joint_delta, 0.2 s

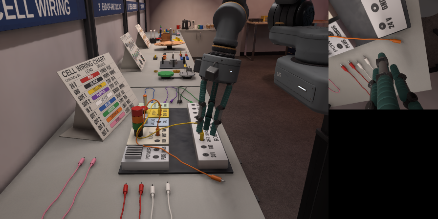R joints 78 -112 31 137 59 0 46, 363 31 157, 19 12 -98, -92 -32 -22, 28. Torso joints 859. Base. Camera 474 678 475, 1 -93 -37, -100 0 -2

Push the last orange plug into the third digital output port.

R392560580490510507515500 B500500500
